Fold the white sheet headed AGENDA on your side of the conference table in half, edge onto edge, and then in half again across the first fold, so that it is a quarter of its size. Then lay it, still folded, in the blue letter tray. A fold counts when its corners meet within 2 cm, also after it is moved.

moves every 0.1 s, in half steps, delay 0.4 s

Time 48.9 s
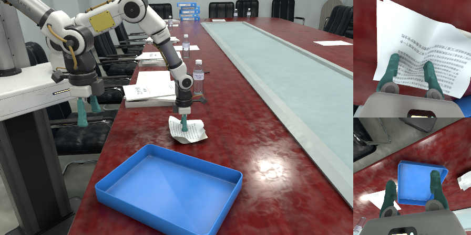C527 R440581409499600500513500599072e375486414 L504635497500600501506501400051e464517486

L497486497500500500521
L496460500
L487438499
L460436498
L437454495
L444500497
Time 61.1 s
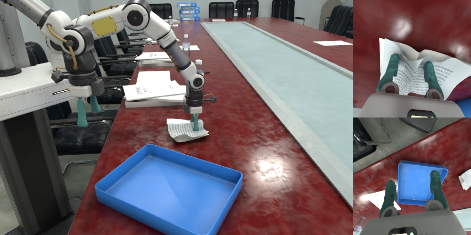C527 R440581409500600500513500599072e375486414 L515635497501600500512500401052e466523486

hold
L496508502
L496508502500500500490
hold
L496508502501500502494
hold
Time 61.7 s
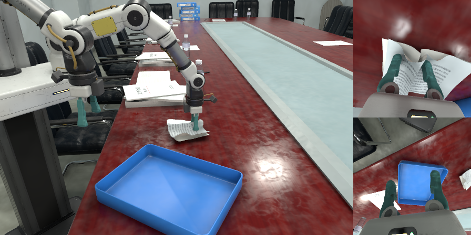C527 R440581409500600500513500599072e375486414 L516635497500600500512500401043e466523486

hold
L496508502502500499500
hold
hold
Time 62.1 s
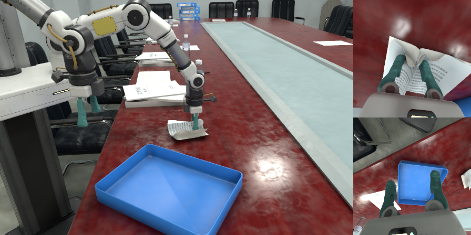C527 R440581409499600500513500599072e375486414 L515635497500600499512499401031e466523487

hold
L496506502501500502490
L496506502501500502490
L496504502501500502490
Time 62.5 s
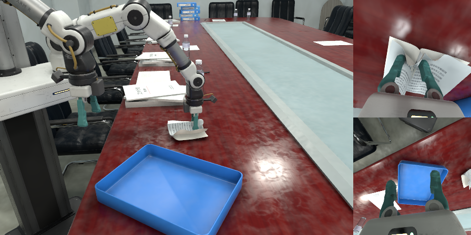C527 R440581409499600500513500599072e375486414 L515635497501600499512499401031e466523487

hold
L498504501502500499490
L498506501502500499490
L498506501500500500490
L498508501501500502491
L498508501501500502492
